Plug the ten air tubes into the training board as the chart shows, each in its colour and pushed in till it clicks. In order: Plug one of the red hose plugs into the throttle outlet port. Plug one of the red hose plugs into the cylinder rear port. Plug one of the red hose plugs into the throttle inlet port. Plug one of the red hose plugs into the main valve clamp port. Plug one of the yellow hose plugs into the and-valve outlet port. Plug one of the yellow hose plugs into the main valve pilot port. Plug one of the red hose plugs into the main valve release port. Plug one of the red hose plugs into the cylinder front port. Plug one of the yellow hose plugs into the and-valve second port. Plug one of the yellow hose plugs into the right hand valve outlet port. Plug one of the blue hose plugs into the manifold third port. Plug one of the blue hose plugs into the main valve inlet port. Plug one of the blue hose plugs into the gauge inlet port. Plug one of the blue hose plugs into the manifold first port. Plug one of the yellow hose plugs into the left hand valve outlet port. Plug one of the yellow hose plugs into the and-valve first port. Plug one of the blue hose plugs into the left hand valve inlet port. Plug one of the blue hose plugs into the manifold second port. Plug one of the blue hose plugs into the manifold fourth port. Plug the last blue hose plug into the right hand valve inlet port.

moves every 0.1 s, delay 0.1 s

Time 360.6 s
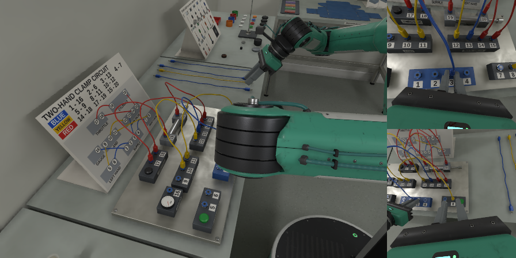C540 R550616456440580505509500600022e640607517 L529654409447580529548500588012e524563321

hold
hold
L500506498
L500502498
L500499499
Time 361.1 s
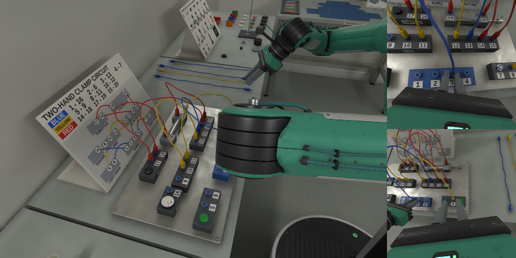C540 R550617456440580505509500600022e640607517 L529654409447580529548500588012e524563321

L500496499
hold
hold
L500497499500500501514
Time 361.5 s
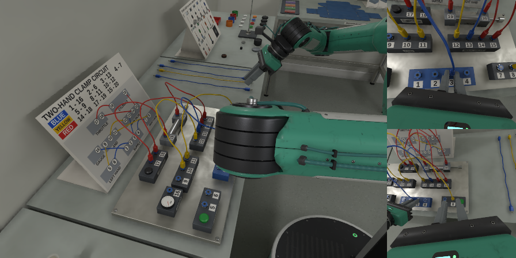C540 R549617456440580505509500600022e640607517 L529653409449581528548500588012e524562320

L500498499500500501510
hold
L503499498
L509494495
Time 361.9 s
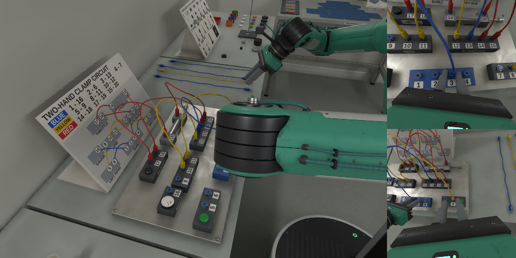C540 R550616456440580505509500600022e640607517 L529653409448581528548500588022e524562321

L516487491500500499500e500491497
L522477485499499496500e500482492
L525468479497498493500e501475487
L524462475495497489500e502469480
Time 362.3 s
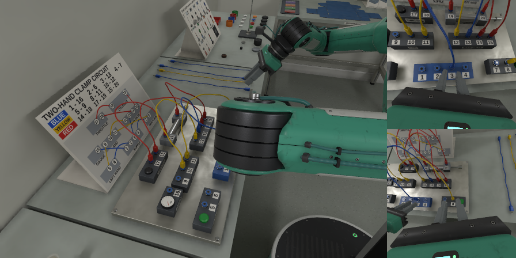C540 R550617456440580505509500600022e640607517 L536646405451583527547499588022e524555317

L521460474493497487500
L518459473493497486500
L515460472493497486500
L512459472494497486500e508472467
